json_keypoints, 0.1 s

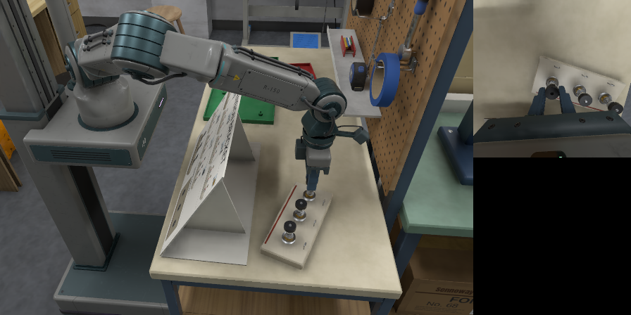R 613 -198 905, 0 0 -100, 2 -100 0, 24. Base. Camera 504 -848 1546, -8 74 -66, 100 9 -1
{"arm": {"points": [613.3, -198.1, 1025.5, 612.8, -175.8, 905.5, 613.9, -220.2, 905.4]}, "base": [0.0, 0.0, 0.000]}

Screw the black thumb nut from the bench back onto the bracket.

{"arm": {"points": [614.3, -198.1, 1018.4, 613.4, -183.7, 898.4, 615.3, -212.2, 898.4]}}
